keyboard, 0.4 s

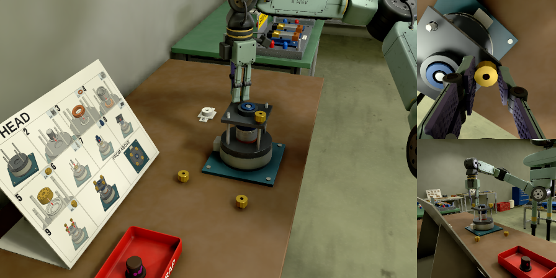R 72 461 928, 0 100 0, -37 0 93, 26. Base. Camera 643, 0 55 84, 100 1 0

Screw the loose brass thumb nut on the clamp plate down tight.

> q21 z15
